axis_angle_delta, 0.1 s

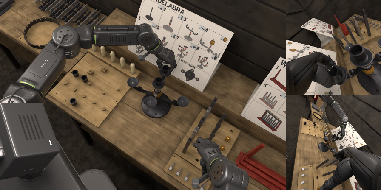R 472 -226 324, 0 0 -100, 44 90 0, 81, tips 13 -10 103, 18 89 104, 3 89 105, -11 90 102, -24 88 86. L 656 166 201, 0 0 -100, -62 79 0, 21, tips 15 -22 104, 21 -56 105, 4 -56 105, -8 -33 49, -18 -33 44. Base. Camera 188 -290 1190, 28 37 -89, 80 -59 1

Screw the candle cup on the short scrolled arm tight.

right position: 0.0 0.0 0.0
left position: 0.0 0.0 0.0; rotation: 0.00 0.02 -1.00 3.0; gripper: 0.7; thumb: -0.1 -3.0 -1.3; index: -0.3 1.7 -0.6; middle: 0.0 1.4 -0.6; ring: 0.0 0.0 0.0; little: 0.0 -0.1 -0.1
